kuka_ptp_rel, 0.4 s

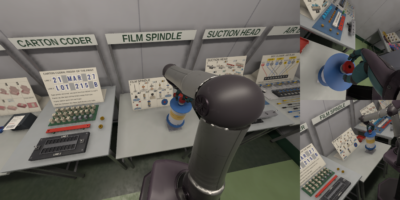R joints -29 21 -8 92 -32 80 116, 497 61 338, 0 1 -100, 8 -100 -1, 54, tips 15 12 124, 24 81 125, 6 81 125, -10 40 62, -22 40 57. Torso joints 662. Base. Head 13 48. Camera 19 172 826, 65 15 -74, 22 -98 0

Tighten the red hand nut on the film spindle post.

PTP_REL {A1 6.67, A2 -12.47, A3 2.26, A4 15.19, A5 -3.27, A6 -31.95, A7 -39.23}
GRIP(53.7)
SET_ring({ring_x 0.1, ring_y 0.1, ring_z 1.5})
SET_little({little_x -0.4, little_y -1.0, little_z 1.5})
